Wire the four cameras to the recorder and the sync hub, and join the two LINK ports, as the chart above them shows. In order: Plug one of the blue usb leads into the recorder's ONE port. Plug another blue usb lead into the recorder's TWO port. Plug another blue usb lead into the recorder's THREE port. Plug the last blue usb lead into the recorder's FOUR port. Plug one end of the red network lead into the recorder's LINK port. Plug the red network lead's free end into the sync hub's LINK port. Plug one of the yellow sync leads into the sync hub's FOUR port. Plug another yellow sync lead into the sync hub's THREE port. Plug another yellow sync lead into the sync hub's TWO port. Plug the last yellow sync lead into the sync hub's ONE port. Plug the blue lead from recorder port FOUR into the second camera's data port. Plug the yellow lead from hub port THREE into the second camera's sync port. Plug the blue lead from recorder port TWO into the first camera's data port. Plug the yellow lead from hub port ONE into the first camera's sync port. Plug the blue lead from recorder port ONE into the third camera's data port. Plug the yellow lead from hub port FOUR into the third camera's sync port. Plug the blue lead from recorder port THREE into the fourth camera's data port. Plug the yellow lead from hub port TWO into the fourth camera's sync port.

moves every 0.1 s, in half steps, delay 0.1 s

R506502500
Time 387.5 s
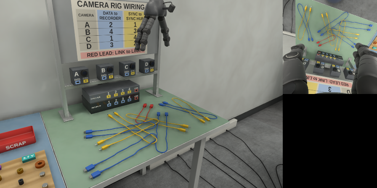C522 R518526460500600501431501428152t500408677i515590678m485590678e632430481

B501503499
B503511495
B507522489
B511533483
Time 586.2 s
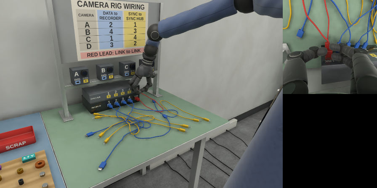C522 R501603511477597505420483443007t500482659i515507660m485515659e614477467

R491496509
R491496509
R491496509
hold
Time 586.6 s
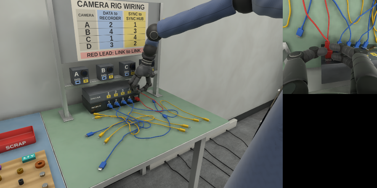C522 R501603512477597504420483443007t500482659i515507660m485515659e613477467

hold
R497496501
R502496496
R502498495
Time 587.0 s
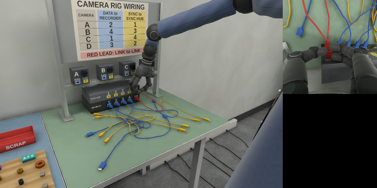C522 R501603512477597505420483443007t500482659i515507660m485515659e613477467

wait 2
Rt500516491i500488493m500489495
Rt500507496i500499497m500497498
Rt500496500i500511499m500506500
Rt500493499i500511499m500509501
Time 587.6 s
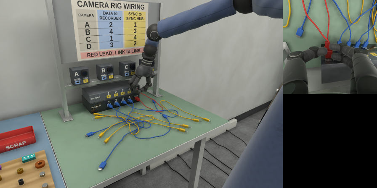C522 R501603512476597505420483443008t500482659i515508660m485515659e614477467

Rt500492499i500516500m500510501
Ri500510501m500506501
R499496497t500498500m500502500
Ri500501500
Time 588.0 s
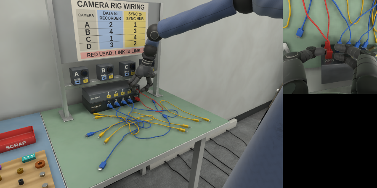C522 R501603512477597505420483443028t500474658i515524660m485525660e614477467

Rt500501500
Rt500501500
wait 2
R507484484t500501500m500499500
R518472471500498500500t500504498i500497499m500496499
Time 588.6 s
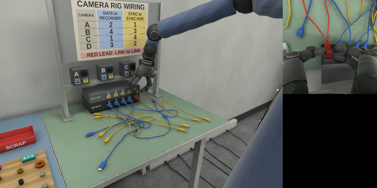C522 R501603511477597505420483443027t500475658i515524660m485525660e615476467

R527466460500488500500t500501500i500499500m500499500e529478498
R531468452501474498500t500505498i500496498m500496498e530472496
R533476447501456498500t500500501i500499500m500499500e528472495
R534482445501440498500t500503499i500497499m500496499
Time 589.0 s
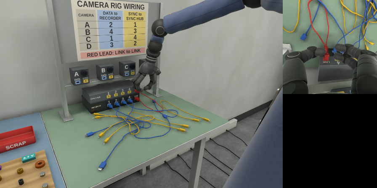C522 R508597501476597501432484428020t500478657i515521659m485521659e623470466

R537486444500428496500t500499501i500500501m500500501
R537488442502422496500t500498501i500501501m500501501e514492498
R534492445501420498500t500498501e512498499
R535494448501418498500e501492498
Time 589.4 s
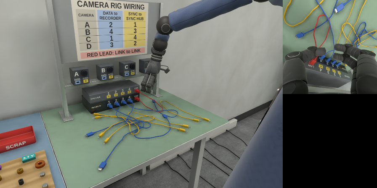C522 R516595489480598490481487403022t500477658i515521660m485521660e628466465

R533494451503416499500e496500500
R531498451503416499500e489496499
R530502454503418499500e488504501
R530500454503418499500e487500500
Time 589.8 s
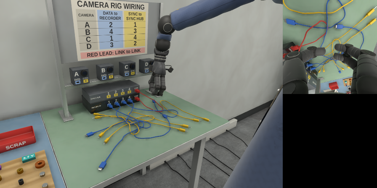C522 R523595479489598483541489410022t500477658i515522660m485522660e628464465

R530500454503418499500e487500500
R529500456502418501500e488506501
R529502456502418501500e485498500
R530504454502418501500e487500500
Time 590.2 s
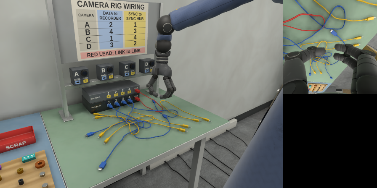C522 R529595471498598481582491444022t500477658i515522660m485522660e628463465

R527504455502418501500e490506502
R530506454500418500500
R530506454500418500500
R531506452499418502500
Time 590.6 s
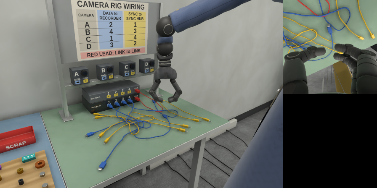C522 R537597461509598485599493510022t500477658i515522660m485522660e625461464

R532510449499420502500
R535512448499420502500e509514504
R535514448499422502500
R538518447497426501500
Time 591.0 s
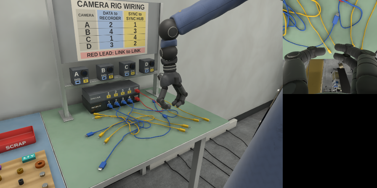C522 R545600450514599492576495565022t500477658i515522660m485522660e626461464

R533520447497436501500
R530522450497448501500
R525528459500468500500
R521532468500486500500
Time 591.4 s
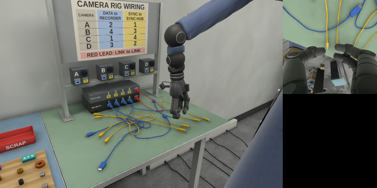C522 R551606441516599496546496589022t500477658i515522660m485522660e625462464

R511520481
hold
R499496497500500500500
hold
hold
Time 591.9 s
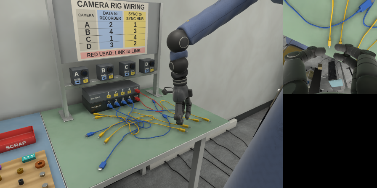C522 R553609438516599496544496590022t500477658i515522660m485522660e626464465

R496520500500498500500e501530507
R490542502e499560513
R490552502500498500500e492564512
R494548499
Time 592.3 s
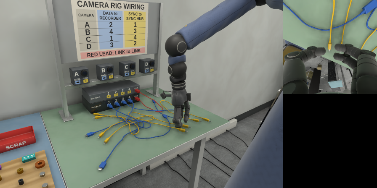C522 R552616439516599496543497590022t500477658i515522660m485522660e624473467

R497538497
R499526497
R499512497
hold
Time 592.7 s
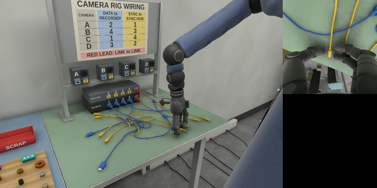C522 R551623439516599497543496590022t500477658i515522660m485521659e623477467

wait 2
R501500498i500500501m500501502
Rm500502502
hold
Rm500502502
hold
Rm500503502
Rt500504500i500496500m500497501
R502498496t500505500i500495500m500496501
R503496497i500495500m500496500
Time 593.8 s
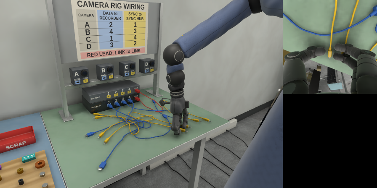C522 R551623439516599497543496590018t500479658i515520660m485520660e623477467

Rt500504500i500495500m500495500
Ri500495500m500495500
Rt500503500i500495500m500495500
Rt500500501i500495500m500499500
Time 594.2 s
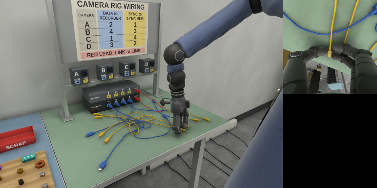C522 R552622439516599497543496590008t500483659i515514660m485514660e623477467

Rt500498500i500495500m500501500
R499498497t500503498i500498498m500497498
Rt500510495i500494496m500492496
Rt500515492i500490494m500487494
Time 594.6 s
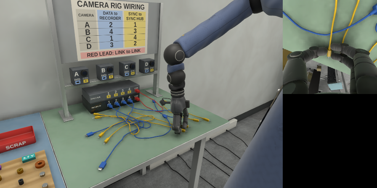C522 R552622439516599496543496590006t500483658i515511660m485513660e623477467

Rt500515491i500488493m500486493
Rt500515490
Rt500516490
Ri500489494m500486493
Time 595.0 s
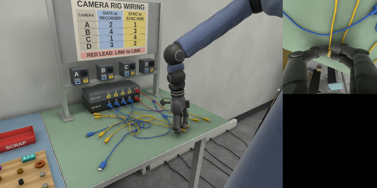C522 R552622439516599496543496590004t500485659i515509659m485512659e623477467

hold
hold
R499494497
R499490497
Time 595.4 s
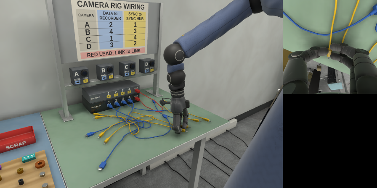C522 R552622439516599496543496590003t500485659i515509659m485512660e623477467

R498482499
R498472499
R497466501
R497464501
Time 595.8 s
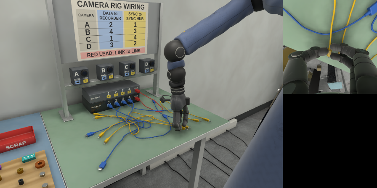C522 R551617440515599497543496590003t500485659i515509659m485512660e625474467

R497476501
R498490499
hold
hold
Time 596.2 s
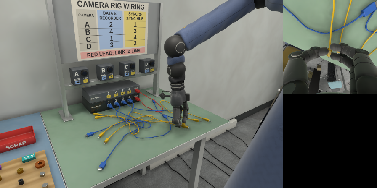C522 R551614440516599496543497590003t500485659i515509659m485512660e625472466

hold
R492478503500510500500
R483458512499524502500e515480496
R472454522497544503500
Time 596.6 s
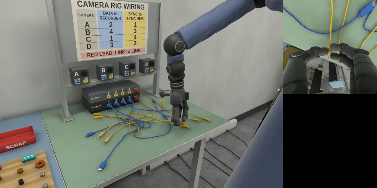C522 R550611441515599495550497586003t500485659i515509659m485512660e627470466

R464462530497560503500
R460470534497572503500
R458476538496580505500e532518502
R459480536497584507500e541522501
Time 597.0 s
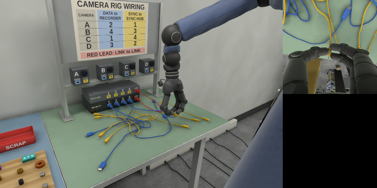C522 R541604449507599486587501550003t500485659i515509659m485512660e632471466

R463482534499586506500e543530502
R464484530501586507500e541532501
R463488532501586507500e539526500
R464490530503584508500
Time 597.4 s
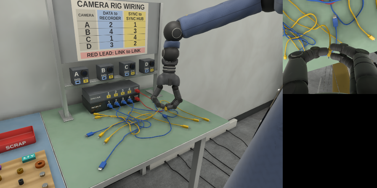C522 R533601457493599486599505488003t500485659i515509659m485512660e639476466

R465490528503584508500
R467490529504586506500
R466492531504586506500e502516501
R464492530506586505500e492514503
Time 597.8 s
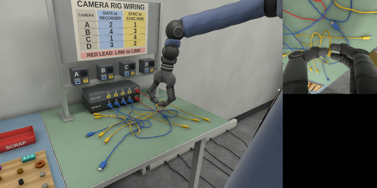C522 R525600464483598496572510431003t500485659i515509659m485512660e642481466

R464492530507586503500e478516505
R464494530507584503500e464512506
R464496530508584502500e445504505
R463496532509586500500
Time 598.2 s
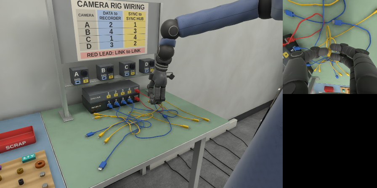C522 R519599471483598510524514404003t500485659i515509659m485512660e637482467

R461496533509586500500
R459498536508584497500e399490500
R458498540506584496500e376464492
R455498541507580494500e367450483
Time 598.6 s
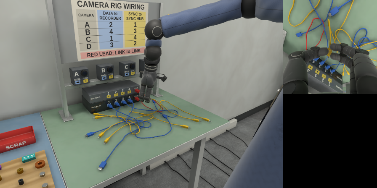C522 R509599481497597523455520413003t500485659i515509659m485512660e613479467

R457502542507574494500e374458477
R458502544506558496500e386474476
R462504544503540497500e412500482
R464506545503522499500e438512487
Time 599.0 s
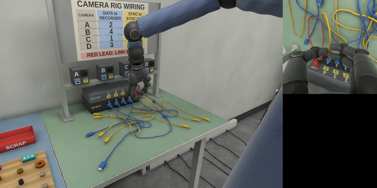C522 R501601491511596525423524441003t500485659i515509659m485512660e589473463

R469510539
R481504522
R492500503
hold
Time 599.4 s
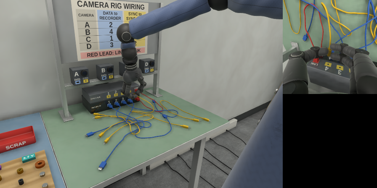C522 R496603497512596525421524443003t500485659i515509659m485512660e584475461

hold
hold
hold
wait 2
R494492508500498500500
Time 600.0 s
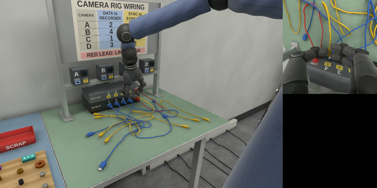C522 R496603496511596525421524443003t500485659i515509659m485512660e584475462

R488488517
R485490519
R486496516
R490498513502498501500
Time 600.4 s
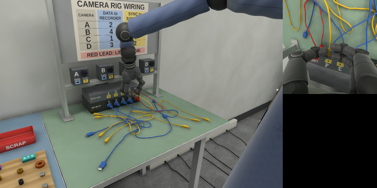C522 R494601500511596525422524442003t500485659i515509659m485512660e581475461

R491498509
R495500506
R494502504
R494500504
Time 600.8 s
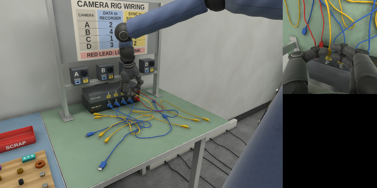C522 R492602503511596525422524442003t500485659i515509659m485512660e580476461

R495496502
R497494501
R497494501
hold
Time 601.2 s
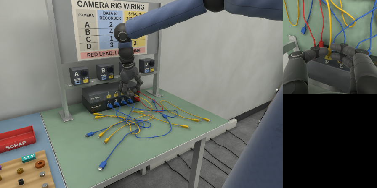C522 R492602504511596526422524442003t500485659i515509659m485512660e579476460

Rt500516489i500488493m500485492
hold
hold
R497496503
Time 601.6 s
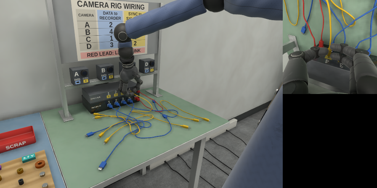C522 R491602504511596526422524442003t500485659i515509659m485512661e579476460

R495496506
R492494507
R491494509
R491496511
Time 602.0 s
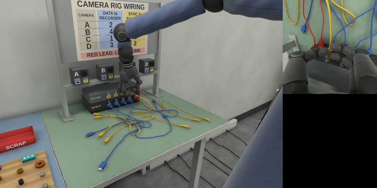C522 R491602505511596525422524442003t500485659i515510660m485512661e578477460

R490496513
R491496511
hold
R494496508
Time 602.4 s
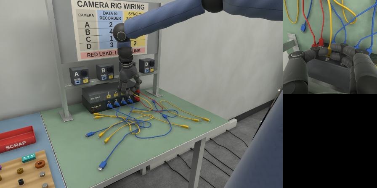C522 R490602506511596526422524442003t500485659i515510660m485512661e577477460

hold
R495496506
R497496501
R502496496
R502496495
hold
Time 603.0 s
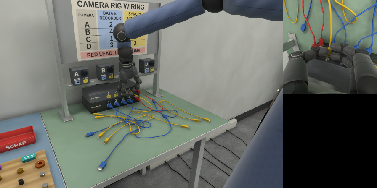C522 R490602506510596526422524442003t500485659i515510660m485512661e578477460

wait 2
Rt500516490i500487492
Rt500511493i500493494m500491494
Rt500500499i500503498m500501498
Rt500492501i500511499m500509499
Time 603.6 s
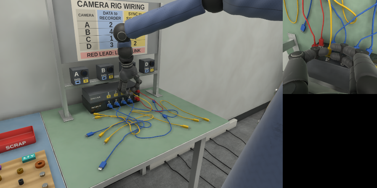C522 R490602506510596526422524442004t500485658i515511660m485512661e578477460

Rt500490501i500512500m500510499
Rt500492500i500509501
hold
Rt500500499i500501500
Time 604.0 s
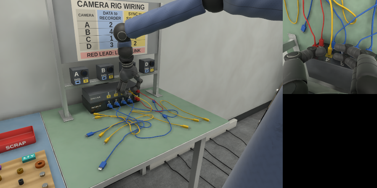C522 R490602505510596526422524442023t500476658i515522660m485522660e578477460

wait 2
Rm500499500
hold
R499496497
Rm500501500
R503500493500502500500t500502500i500498500m500499500
R508504488497504501500
R510506487497506501500t500503499i500498499m500498499
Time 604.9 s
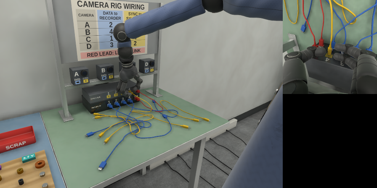C522 R491603505511596525422524443021t500478658i515521660m485522660e579477461

R509506489497506501500t500500501i500499500m500499500
R509506489497504501500t500501500i500498500m500499500
R509506489497504501500t500504498i500496499m500497499
R504506491499502502500t500500501i500500501m500500501
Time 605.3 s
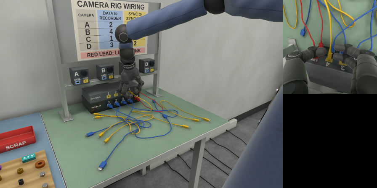C522 R493604503510597523419522445018t500479658i515519660m485520659e582479461

R501506494t500498501
Ri500502501
R501500498t500499500
hold
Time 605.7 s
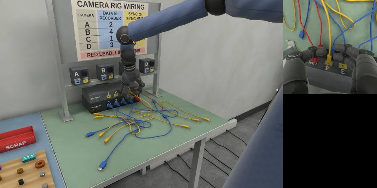C522 R493606502510597523419521445019t500478659i515519660m485520660e582480462

hold
R499496497t500505500i500495500m500496500
Rm500495500
Rt500505500i500495500m500495500
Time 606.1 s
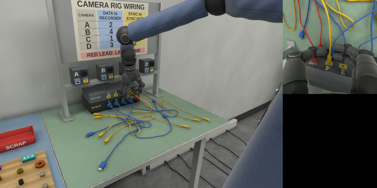C522 R494606502510597523419521445012t500482658i515516660m485517660e582480462

Rt500504500i500495500m500495500
Ri500495500m500495500
Rt500503500i500495500m500499500
Rt500499500i500495500
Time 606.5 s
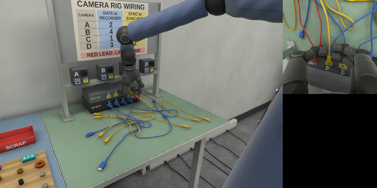C522 R493606502510597523419521445005t500485659i515511660m485514661e582480462

Ri500495500
Ri500495499m500500499
Ri500494500
Rt500506497i500496497m500494497
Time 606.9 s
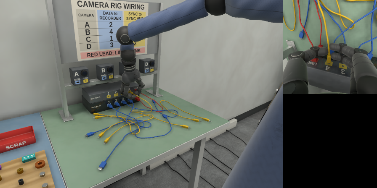C522 R493606502510597523419521445004t500484659i515506660m485514660e582480462

Rt500512493i500493494m500490495
Rt500517490i500490492m500486493
hold
Rt500513493
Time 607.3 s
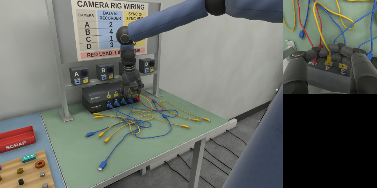C522 R493606502510597523419521445000t500490656i515501657m485513659e582480462

Rm500486493
Ri500493496
Rm500485493
hold
R498496499e488500497
R497496501
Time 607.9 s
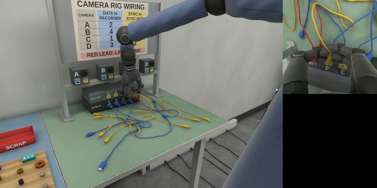C522 R493606502510597522419521445000t500490656i515501657m485514660e582479461

R496494505
R495494506
R493494510
R491496511
